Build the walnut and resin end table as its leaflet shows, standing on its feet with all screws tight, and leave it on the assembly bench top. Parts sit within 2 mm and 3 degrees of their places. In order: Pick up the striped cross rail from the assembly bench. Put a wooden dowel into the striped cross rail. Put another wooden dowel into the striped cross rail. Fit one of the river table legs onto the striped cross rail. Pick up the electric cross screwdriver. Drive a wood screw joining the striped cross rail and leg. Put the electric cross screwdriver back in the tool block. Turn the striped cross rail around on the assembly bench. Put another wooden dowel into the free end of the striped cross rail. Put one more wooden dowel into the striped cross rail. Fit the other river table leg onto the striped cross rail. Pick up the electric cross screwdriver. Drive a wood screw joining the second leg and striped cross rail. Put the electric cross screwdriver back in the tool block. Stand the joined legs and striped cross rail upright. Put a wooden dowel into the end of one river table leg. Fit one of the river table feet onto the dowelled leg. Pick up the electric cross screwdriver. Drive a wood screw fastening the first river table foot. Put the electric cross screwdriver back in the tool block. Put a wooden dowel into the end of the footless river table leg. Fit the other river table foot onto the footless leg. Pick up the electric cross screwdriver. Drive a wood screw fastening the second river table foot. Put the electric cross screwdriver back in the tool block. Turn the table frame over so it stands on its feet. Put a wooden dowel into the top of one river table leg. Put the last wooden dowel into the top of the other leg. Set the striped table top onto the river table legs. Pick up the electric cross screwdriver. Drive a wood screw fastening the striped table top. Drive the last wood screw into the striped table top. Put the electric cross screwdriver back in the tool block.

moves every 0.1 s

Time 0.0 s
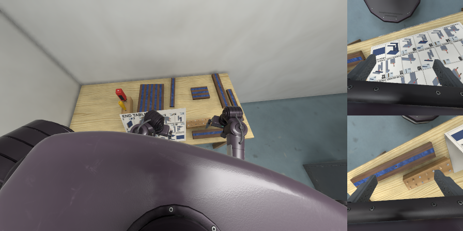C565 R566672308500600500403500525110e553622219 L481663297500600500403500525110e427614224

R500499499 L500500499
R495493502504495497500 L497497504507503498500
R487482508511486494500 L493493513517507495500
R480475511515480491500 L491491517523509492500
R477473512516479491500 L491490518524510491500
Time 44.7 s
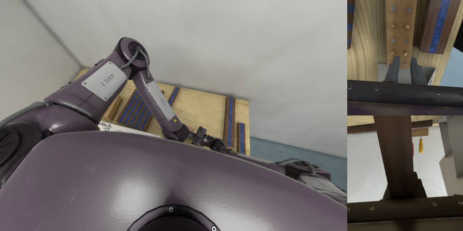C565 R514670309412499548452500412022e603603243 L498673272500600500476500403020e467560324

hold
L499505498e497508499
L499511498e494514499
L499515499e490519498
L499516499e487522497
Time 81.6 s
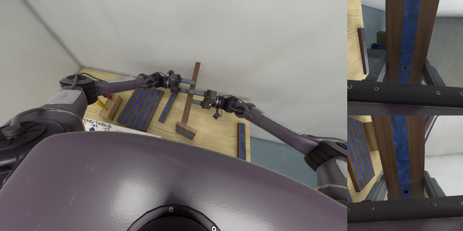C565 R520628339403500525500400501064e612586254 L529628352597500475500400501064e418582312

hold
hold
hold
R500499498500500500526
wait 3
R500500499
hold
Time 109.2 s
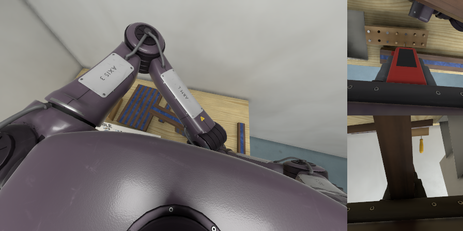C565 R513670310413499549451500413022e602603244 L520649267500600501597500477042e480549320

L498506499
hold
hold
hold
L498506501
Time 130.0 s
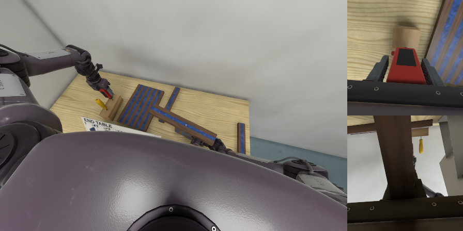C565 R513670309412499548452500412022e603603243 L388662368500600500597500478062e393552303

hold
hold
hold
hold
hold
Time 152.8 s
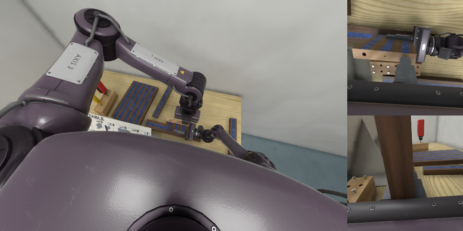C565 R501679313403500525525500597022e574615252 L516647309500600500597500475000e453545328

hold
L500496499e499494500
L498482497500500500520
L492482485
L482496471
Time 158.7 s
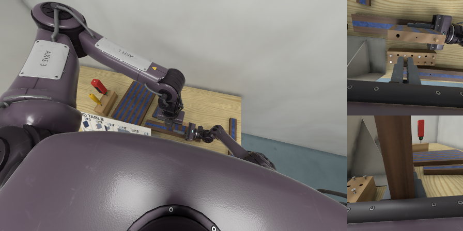C565 R501679312403499525525500597022e574615251 L497637305500600500597500475006e433540326

L493496532
L497511518
L499517505
L500514499
L500508499
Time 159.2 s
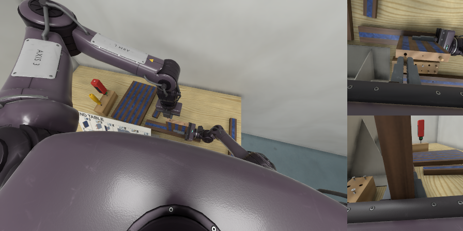C565 R500679312403499525525500597022e573615250 L495641314500600500597500475006e430541325

L500504499
hold
L500500499
hold
hold
L500502497
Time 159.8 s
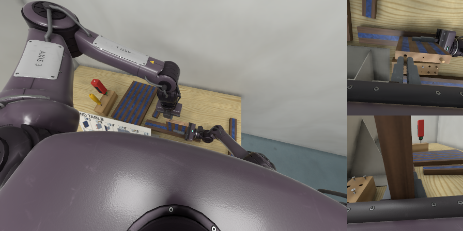C565 R500679312403499525525500597022e573615250 L495643314500600500597500475006e430541325

L500505496
L499506497
L499505498
L500504498
L500504499
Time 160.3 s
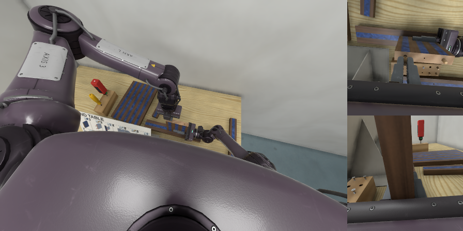C565 R500679312403499526526500597022e573615250 L495646313500600500597500475006e431543325

L500504499
L500504499
L500504499
L500504499
hold
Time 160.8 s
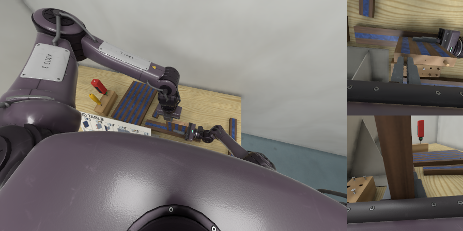C565 R501679312403499526526500597022e573615251 L495648314500600500597500475006e431545326

hold
hold
L500505499
L500507499
L500508500
L500507500
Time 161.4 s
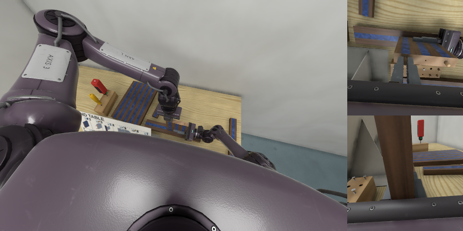C565 R501679313403499526526500597022e574615251 L495649314500600500597500475006e431545326

L500505499
L500503499500500500514
L500503499500500500508
hold
hold
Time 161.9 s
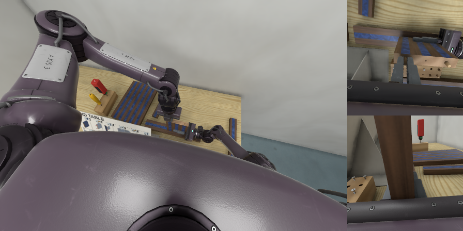C565 R501679313403500526526500597022e574615251 L495649314500600500597500475006e431546326

hold
hold
L500499499
hold
L500498499
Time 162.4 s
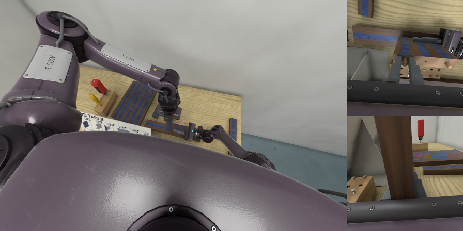C565 R500679312403500526526500597022e574615250 L495650313500600500597500475014e432546326

L500492499
L500486499
L500487499
L500491499
L500495499
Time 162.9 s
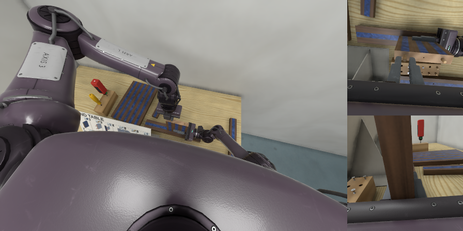C565 R500679312403499526526500597022e574615250 L495645314500600500597500475014e430543325

hold
hold
L500500498500501500486
hold
L499499499500500500500
hold
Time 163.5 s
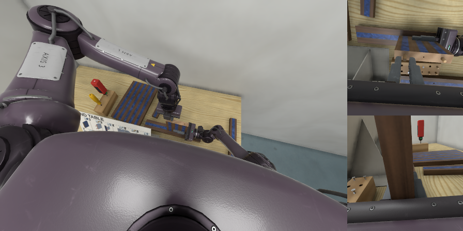C565 R500679312403499526526500597022e573615250 L495645313500600500597500475014e430543325

hold
hold
L500502499
L500506499
L500509499e504503501
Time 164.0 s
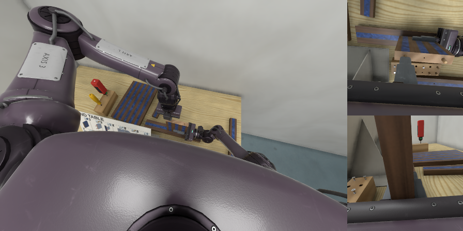C565 R500679312403499526526500597022e573615250 L495646314500600500597500475000e430544325

L500511499e504504501
L500515499e503507501
L500516499
L500515499
L500514499
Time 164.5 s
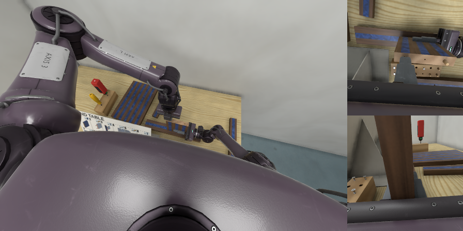C565 R501678313403499526526500597022e574615252 L495647314500600501597500475000e432544326

hold
hold
L500508499
L500503499
L500497499
R500500499499499499528 L500492499
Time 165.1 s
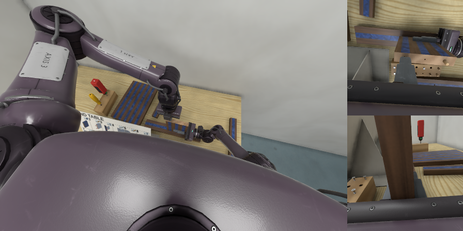C565 R500678313403499526526500597022e574615250 L495647314500600500597500475000e431543326

L500492499
R500500499499500499500 L499496498
hold
L500499499
hold
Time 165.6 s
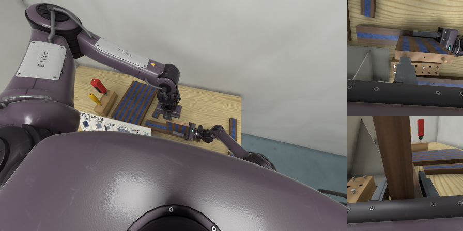C565 R500678313403500525525501597050e574615250 L495645314500600500597500475000e431542325

hold
hold
R518499494 L496484501499500499500
R536499489 L490470503499500496500e473482491
R543499487 L481473507497500489500e445484479
R541498487 L474483510495500482500e424498464
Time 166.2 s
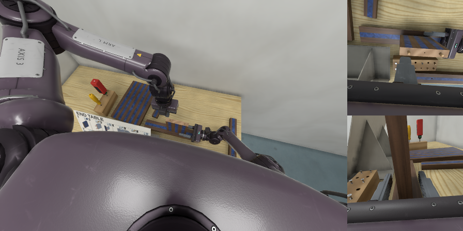C565 R513679309403500525525501597050e580614248 L490636316508600498596492475000e417537321

R540498488 L469486513494500479500
R542498488 L465487515494500478500
R546498488500500500523 L464486517494500477500
R550497487502499500500 L464486517494500476500
R551494486506498499500 L464486516494500477500
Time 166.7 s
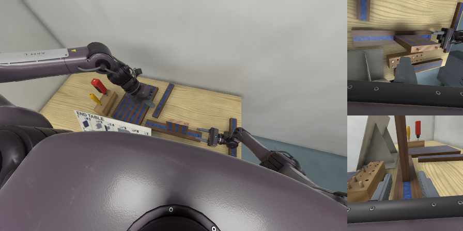C565 R539678303403501525525500597050e592607251 L473628325549586487583449478000e382545290

R543490489515496496500 L468487514495500480500
R528487494526494493500 L476489510496500484500
R517485498533492491500 L485493506497500490500
R512483499536492490500
R511483499536492489500
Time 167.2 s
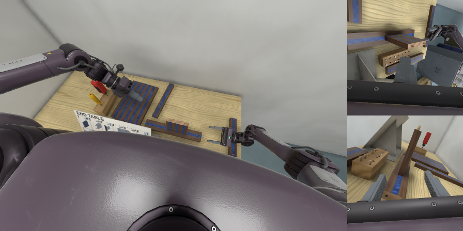C565 R554671300401505515511451586073e606597250 L461623330569570482568429482000e377548279

R511483499535492489500
R511482499535492490500
R511483499535492490500
R511483500535492490500
R511483501535492490500e517474493
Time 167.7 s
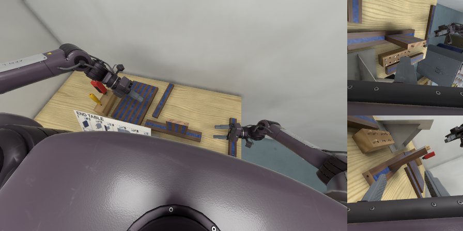C565 R560662301402518507486408536073e617585244 L461623330568571482568429482000e377548279

R512484502535492490500
R512484502535492490500
R510484501534492490500
R510484501534492489500
R510484501535492489500
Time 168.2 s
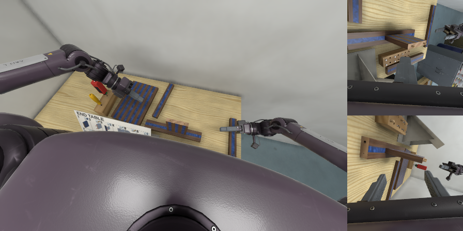C565 R566654302406532509467411468073e625572238 L461624330568571482568429482000e377548279

R509485501535492490500
R508485501535492490500
R508486501535492490500
R508485500535492490500
R508484500534490490500
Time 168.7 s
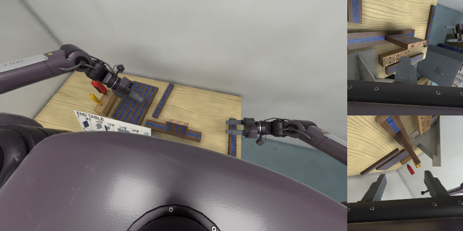C565 R570646303411541520463459417073e629563228 L461624330568571482568429482000e377548279

R508481499532487489500
R507478497530484488500
R506476495530481487500
R505478494530480487500
R503480493529481487500
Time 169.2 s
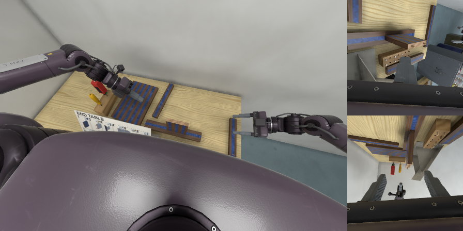C565 R574634302415549519490521403073e630555221 L461624330568571482568429482000e377548280

R502482492529481487500
R501484492529480487500
R501485494530480487500
R503486495529480487500
R504487495528480486500
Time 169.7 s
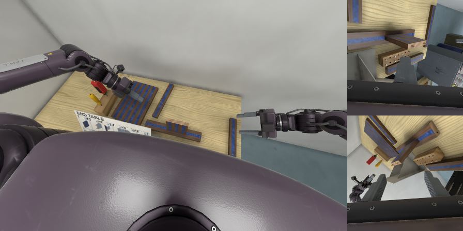C565 R576626299422560519534566433073e630550214 L461624330568571482568429482000e377548280

R506490497525479486500
R510494499522479486500
R510498500517482488500
R508500501513486491500
R505501501508491495500
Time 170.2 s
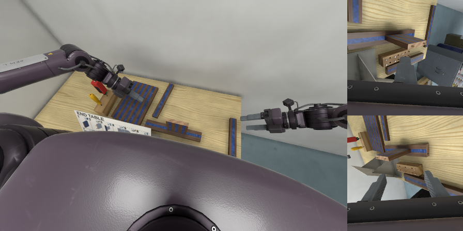C565 R580623298431570518566572478073e630549213 L461624330568571482568429482000e377548280

hold
hold
hold
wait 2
R499500498
hold
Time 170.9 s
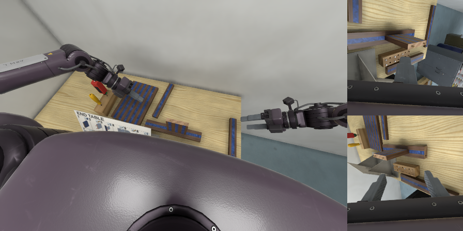C565 R581623298431570518568571482073e630549213 L461624330568571482568429482000e377548280

hold
hold
B497505500
B492516500
R497498499500500499500 B486529500
B483535500
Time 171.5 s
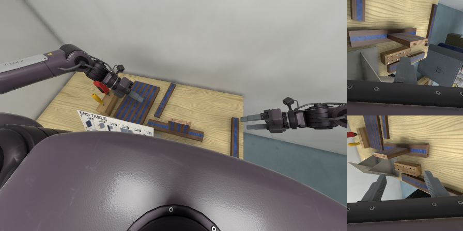C565 R579624298431570518568571482073e627549212 L460623329568571481569430482000e374548279

B485531500
B491518500
hold
hold
hold
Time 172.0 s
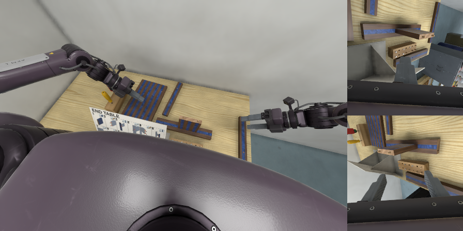C565 R582623299432571518569570482073e631550214 L462624330568571482568429482000e378547281

hold
hold
hold
hold
hold
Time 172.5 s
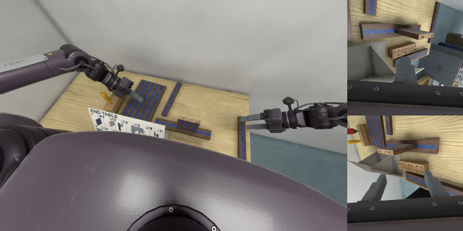C565 R581623299432571518569570482073e631549213 L461624330568571482568429482000e378548280

hold
R500502497499501500500
R490509489493508497500
R480518479486516493500
R473525472481522491500
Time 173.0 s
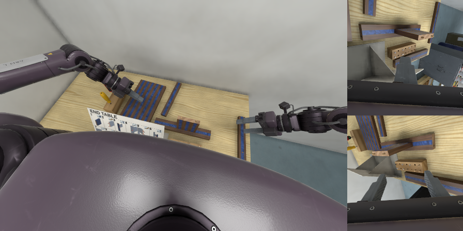C565 R576628294437576517569564466073e629549211 L461624330568571482569429482000e376548279

R470529469478525490500
R469531469479527489500
R470530469481529488500
R471529468482530488500
R471529468484531488500
